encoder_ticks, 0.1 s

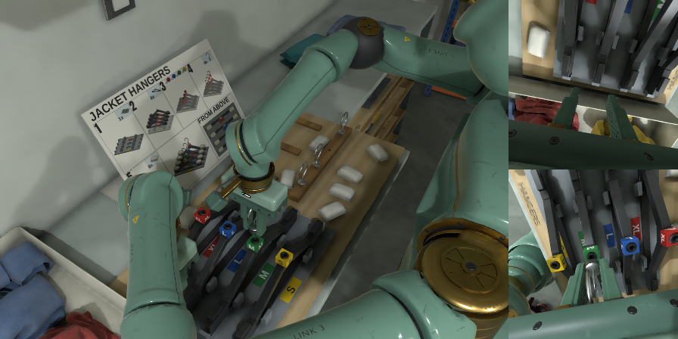R joints 114 -16 -105 74 137 -91 23, 415 148 167, 0 0 -100, 100 -1 0, 19. L joints 97 59 -91 104 122 -107 -11, 488 311 141, 0 0 -100, -100 0 0, 39. Torso joints 289. Base. Camera 132 580 807, 40 -60 -69, -84 -54 -1
3345,1872,853,2888,3602,1010,2308,19,3157,2719,1015,3234,3436,835,1922,39,289,0,0,2048

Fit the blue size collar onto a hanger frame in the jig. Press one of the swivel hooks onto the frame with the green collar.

3340,1870,850,2889,3593,1017,2309,0,3157,2720,1015,3234,3436,836,1922,39,289,0,0,2048
